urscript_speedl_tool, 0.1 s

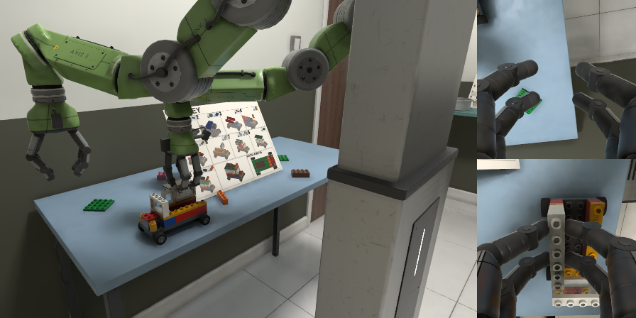R -145 315 744, 0 100 1, 69 0 -73, 9, tips 19 -12 146, 18 13 146, -18 13 146, -18 -12 146. L -388 233 634, 0 100 0, -83 0 -55, 36, tips 18 26 146, 18 -26 147, -18 -25 147, -18 26 147. Base. Camera 413, 0 31 95, 100 0 0

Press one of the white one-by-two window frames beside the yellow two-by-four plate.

speedl(in_tool([0.000, 0.001, 0.011, 0.00, 0.00, 0.00]), a=5) # right
rq_move(255) # right
set_thumb([0.000, 0.000, 0.000]) # right
set_index([0.000, 0.000, 0.000]) # right
set_middle([0.000, 0.000, 0.000]) # right
set_ring([0.000, 0.000, 0.000]) # right
speedl(in_tool([0.000, 0.000, 0.000, 0.00, 0.00, 0.00]), a=5) # left
rq_move(182) # left
set_thumb([0.000, 0.000, 0.000]) # left
set_index([0.000, 0.000, 0.000]) # left
set_middle([0.000, 0.000, 0.000]) # left
set_ring([0.000, 0.000, 0.000]) # left
set_base([0.000, 0.000, 0.00])
